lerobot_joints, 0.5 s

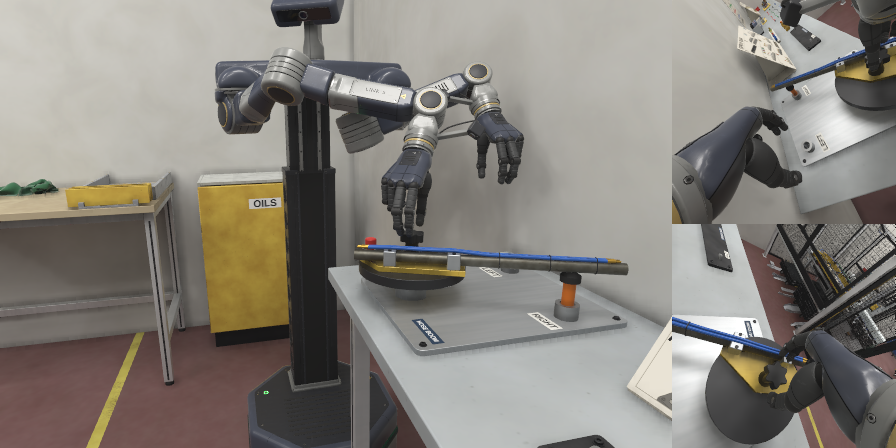R joints -22 102 -120 46 84 -90 109, 579 78 141, 1 0 -100, 72 -69 1, 60, tips 15 9 124, 24 84 126, 7 84 126, -10 40 66, -21 39 59. L joints -30 84 70 115 -55 -102 -70, 454 319 206, 0 0 -100, -100 -5 0, 69, tips 15 -5 125, 24 -89 125, 6 -89 125, -10 -40 66, -21 -39 59. Torso joints 595. Base. Camera 1326 -241 345, -94 22 -24, 23 97 -1
{"right_j1.pos": -21.8, "right_j2.pos": 102.4, "right_j3.pos": -120.0, "right_j4.pos": 45.9, "right_j5.pos": 84.2, "right_j6.pos": -89.5, "right_j7.pos": 109.3, "right_grip.pos": 63, "right_thumb_x.pos": 14.9, "right_thumb_y.pos": 9.1, "right_thumb_z.pos": 124.2, "right_index_x.pos": 23.9, "right_index_y.pos": 84.3, "right_index_z.pos": 125.6, "right_middle_x.pos": 6.6, "right_middle_y.pos": 84.3, "right_middle_z.pos": 125.5, "right_ring_x.pos": -9.9, "right_ring_y.pos": 40.1, "right_ring_z.pos": 66.0, "right_little_x.pos": -21.4, "right_little_y.pos": 39.3, "right_little_z.pos": 59.3, "left_j1.pos": -29.5, "left_j2.pos": 84.2, "left_j3.pos": 69.7, "left_j4.pos": 114.6, "left_j5.pos": -55.4, "left_j6.pos": -101.7, "left_j7.pos": -70.5, "left_grip.pos": 72, "left_thumb_x.pos": 14.6, "left_thumb_y.pos": -5.2, "left_thumb_z.pos": 124.8, "left_index_x.pos": 24.1, "left_index_y.pos": -88.6, "left_index_z.pos": 125.3, "left_middle_x.pos": 6.3, "left_middle_y.pos": -89.1, "left_middle_z.pos": 125.2, "left_ring_x.pos": -10.1, "left_ring_y.pos": -40.1, "left_ring_z.pos": 65.7, "left_little_x.pos": -21.0, "left_little_y.pos": -39.1, "left_little_z.pos": 59.3, "t1.pos": 594.8, "forward.pos": 0.0, "left.pos": 0.0, "turn_left.pos": 0.0}

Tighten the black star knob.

{"right_j1.pos": -16.2, "right_j2.pos": 105.6, "right_j3.pos": -119.6, "right_j4.pos": 56.2, "right_j5.pos": 82.6, "right_j6.pos": -81.2, "right_j7.pos": 102.4, "right_grip.pos": 63, "right_thumb_x.pos": 14.8, "right_thumb_y.pos": 9.5, "right_thumb_z.pos": 124.2, "right_index_x.pos": 23.9, "right_index_y.pos": 84.5, "right_index_z.pos": 125.6, "right_middle_x.pos": 6.4, "right_middle_y.pos": 84.1, "right_middle_z.pos": 125.6, "right_ring_x.pos": -9.9, "right_ring_y.pos": 40.2, "right_ring_z.pos": 65.3, "right_little_x.pos": -21.4, "right_little_y.pos": 39.5, "right_little_z.pos": 59.3, "left_j1.pos": -29.5, "left_j2.pos": 84.3, "left_j3.pos": 69.6, "left_j4.pos": 114.5, "left_j5.pos": -55.5, "left_j6.pos": -101.8, "left_j7.pos": -70.4, "left_grip.pos": 72, "left_thumb_x.pos": 14.7, "left_thumb_y.pos": -4.9, "left_thumb_z.pos": 124.8, "left_index_x.pos": 24.1, "left_index_y.pos": -88.8, "left_index_z.pos": 125.3, "left_middle_x.pos": 6.2, "left_middle_y.pos": -88.7, "left_middle_z.pos": 125.3, "left_ring_x.pos": -10.2, "left_ring_y.pos": -40.1, "left_ring_z.pos": 65.7, "left_little_x.pos": -21.1, "left_little_y.pos": -39.3, "left_little_z.pos": 59.1, "t1.pos": 594.3, "forward.pos": 0.0, "left.pos": 0.0, "turn_left.pos": 0.0}
